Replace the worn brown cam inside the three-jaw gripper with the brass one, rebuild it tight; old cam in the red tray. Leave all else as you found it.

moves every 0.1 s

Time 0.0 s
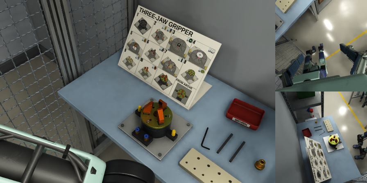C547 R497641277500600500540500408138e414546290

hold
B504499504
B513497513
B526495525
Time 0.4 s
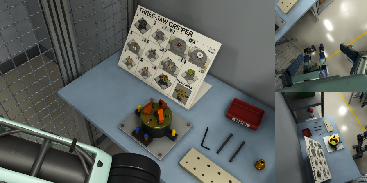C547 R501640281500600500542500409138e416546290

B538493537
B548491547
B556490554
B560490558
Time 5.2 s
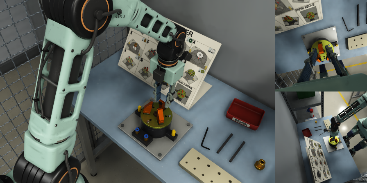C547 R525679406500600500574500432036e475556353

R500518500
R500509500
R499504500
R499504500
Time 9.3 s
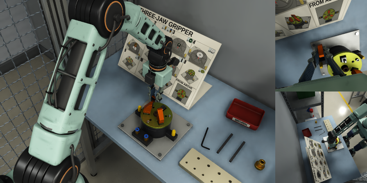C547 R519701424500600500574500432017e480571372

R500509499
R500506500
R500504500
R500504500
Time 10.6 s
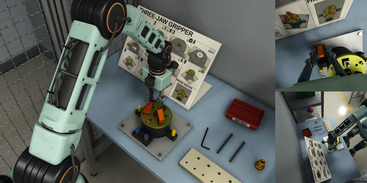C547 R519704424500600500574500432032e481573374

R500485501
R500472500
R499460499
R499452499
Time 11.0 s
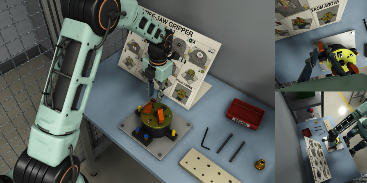C547 R519690424500600500574500432032e478567369

R500448500
R500453497499496500500
R501461492499491500500
R502472482500483500504
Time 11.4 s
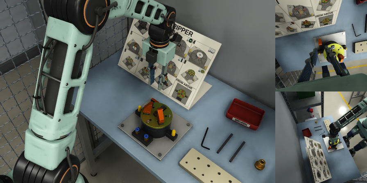C547 R519671422501600500580499440032e474560360

R502482472500474501500
R503490463499466501500
R504496458499460500500
R504499459500460500500
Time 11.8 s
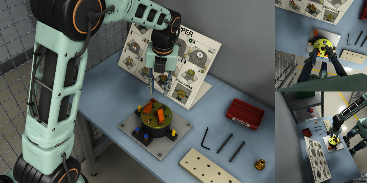C547 R520668405501600500599499489036e473553348

R504500463500464500500
R502503471499472500500
R501509479499479500500
R501517487499487500500
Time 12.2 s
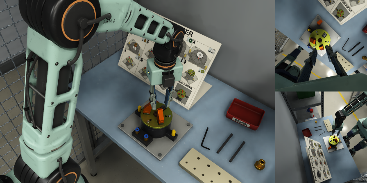C547 R521670394501600501596499527036e472550340

R501525494499494500500
R501527498
R501524500
R501517500
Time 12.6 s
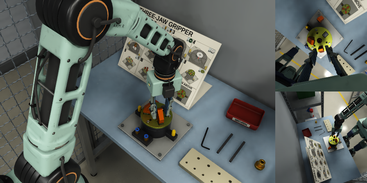C547 R522681393500600500595500530036e476553344

R500511500
R500506500
R500504500
R500503500
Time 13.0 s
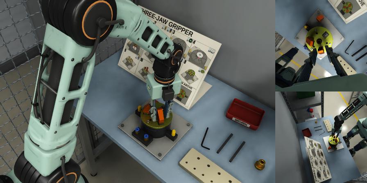C547 R522684393501600500595500530036e478554345

R500502500
R500501500500500500464
hold
hold
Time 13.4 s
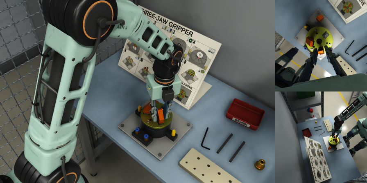C547 R522684393501600500595500530025e478554346

hold
hold
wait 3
R500498500
R500496501
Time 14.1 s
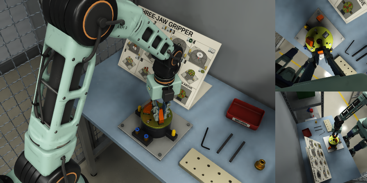C547 R522684393500600500595500530017e478554345

R500493501
R500488501
R500485499
R500482497
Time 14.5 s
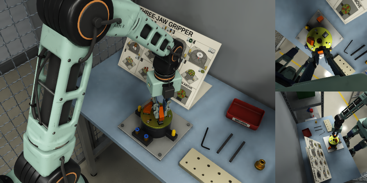C547 R522679393501600500595499530017e476553343

R502484489500502500500
R503490480500504500500
R504501472500505501500
R505512468500506501500
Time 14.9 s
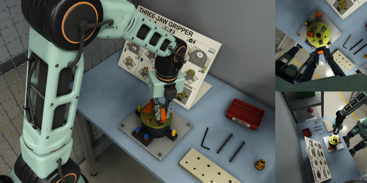C547 R523675385500600500597500525017e473550338

R504525474500505500500
R502535484499503500500
R501537494
R501534499
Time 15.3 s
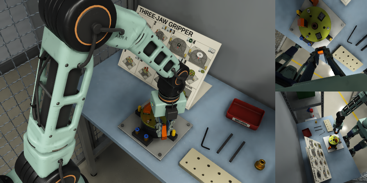C547 R524689378499600499598501520017e479553341

R500525500
R500516500
R500507500
R500502500
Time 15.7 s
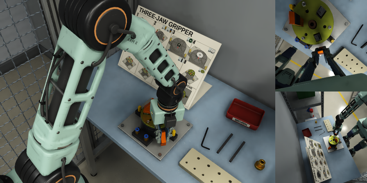C547 R524697377500600499598500520017e484556345

hold
R500500500
R500501500
R500505500
R500509500
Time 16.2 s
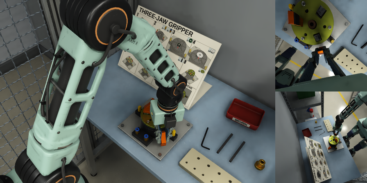C547 R524698378500600500598500520017e484556346

R500511500
R499511500e503505508
R499508500501501499500
R499506500
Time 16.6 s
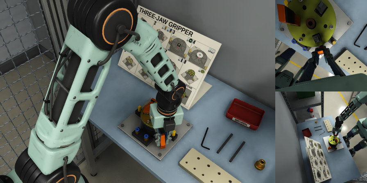C547 R524702378500600500598500520017e486558348

R500504500500500500500
R500504501
R501503501
hold
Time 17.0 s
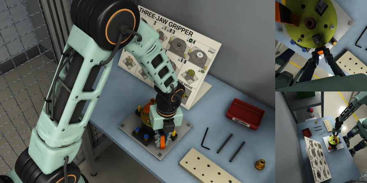C547 R524704378500600500598500520017e487559350

R500501500
hold
hold
R500501500500500500515
hold
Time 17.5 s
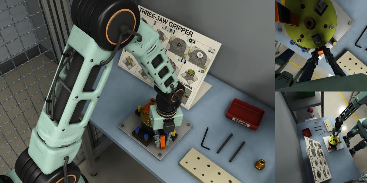C547 R524704378500600500598500520025e487559350

hold
hold
R500494500
R499484500
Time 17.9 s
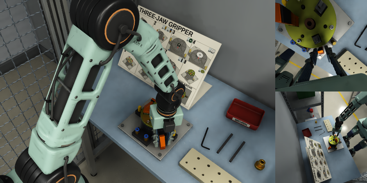C547 R524702378500600500598500520032e487559349

R500469500
R501455500
R501447500
R500447501500501500500
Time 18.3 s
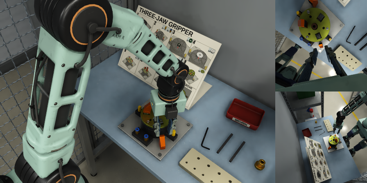C547 R524683378501600500598499520032e477552340

R499452504500506500500
R497462505499513501500
R496475509499522501504
R493485514500533501500
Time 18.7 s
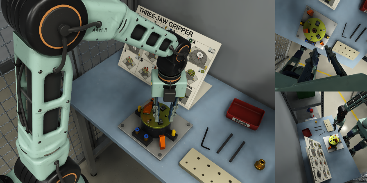C547 R523668381501600500600499494035e469548333

R490494518500541500500
R489498520500546500500
R490500520500548500500
R490501520500548501500
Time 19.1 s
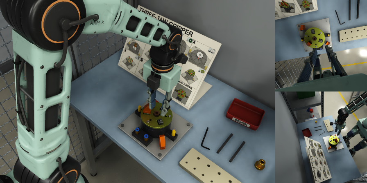C547 R518667389500600499574499432036e467548336

R490500520501548500500
R491500520501548500500
R491500518500545500500
R492500517500541500500
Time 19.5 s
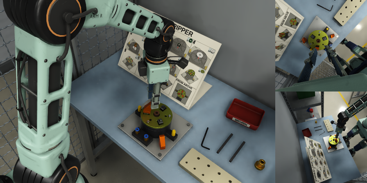C547 R514667397500600499513499401036e467550340

R492503514501533500500
R494506510501525500500
R497514506500516500500
R499524503500508500500
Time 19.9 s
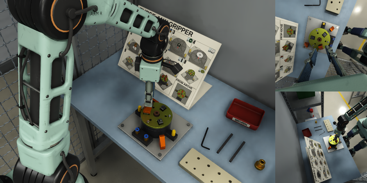C547 R512672401500600499480499402036e466551345

R499529501
R499527500501501500500
R499520500
R500512500
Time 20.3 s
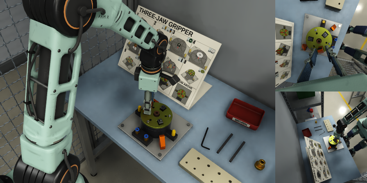C547 R512682402500600500478500402036e469554350

R500506500
R500504500
R500504500
R500503500
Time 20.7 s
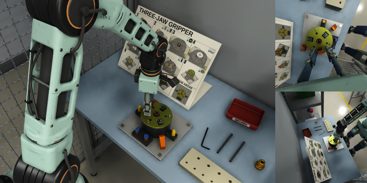C547 R512684402500600500478500402036e470554352

R500501500500500500464
hold
hold
hold
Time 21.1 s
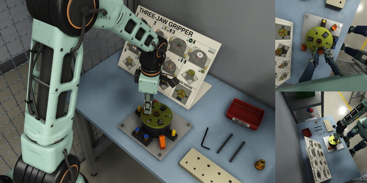C547 R512684402500600500478500402017e470554352

hold
hold
R500500500
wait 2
R500498500
R500496500
R500492500
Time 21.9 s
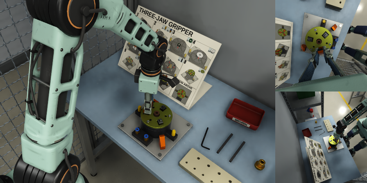C547 R512684402500600500478500402017e470554352

R500488500
R500485500
R498482501
R490484501500498500500
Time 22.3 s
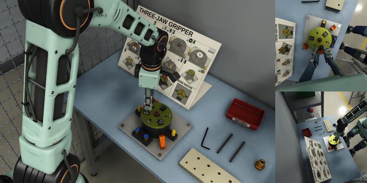C547 R512677402500600500478500402017e468552348

R481491502500496500500
R471501502499494500500
R466512501499493501500
R474524501500495500500
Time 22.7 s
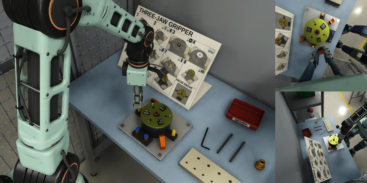C547 R500677402500600500486500401017e464551346

R485535500500497500500
R494538500
R499534500
R500524500
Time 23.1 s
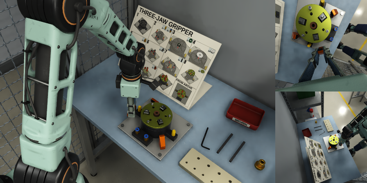C547 R496692403500600499489499401017e466555355

R500516500
R500508500
hold
hold
hold
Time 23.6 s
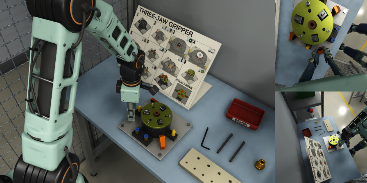C547 R496697403500600500489500401017e468557358

hold
R500505500
R500510500
R500512500
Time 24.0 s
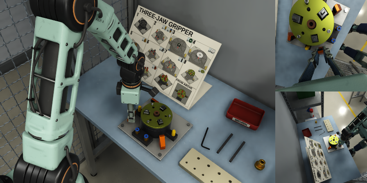C547 R496699403500600499489499401017e468558359

R500511499
R500509499
R500506500
R500505500
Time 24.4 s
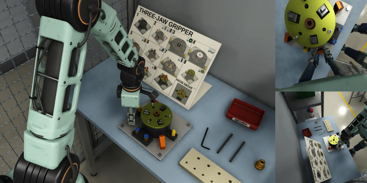C547 R496703402500600500489500401017e470560362

R500504501
R500503501
hold
R500501500
hold
hold
R500500500
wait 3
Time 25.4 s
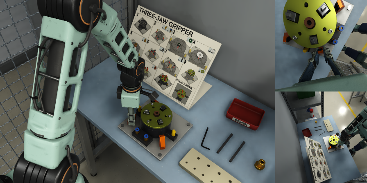C547 R496704403500600500489500401017e470560363

R500500500500500500515
hold
hold
hold
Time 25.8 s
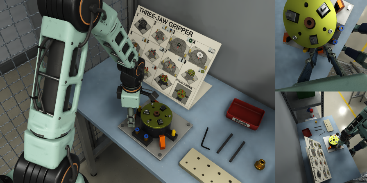C547 R496704403500600500489500401032e470560363

R500497500
R499489500
R499476500
R499460500
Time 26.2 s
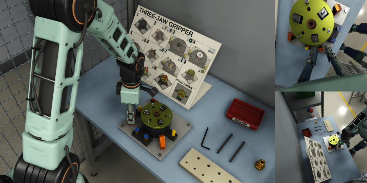C547 R496696403500600500489500401032e468558359

R500450500
R501449500
R501454499500502500500
R502463498499507501500
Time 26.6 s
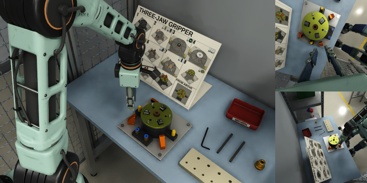C547 R496676402500600500486500401032e462550344

R504474496499514501486
R508485495499523500500
R510496493500532500500
R512505491500540500500
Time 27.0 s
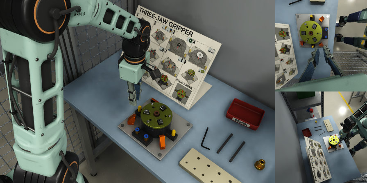C547 R500670400500600500449500414018e461549340

R513511489500544500500
R513513489500545500500
R514512490500545500500
R514512490500545500500
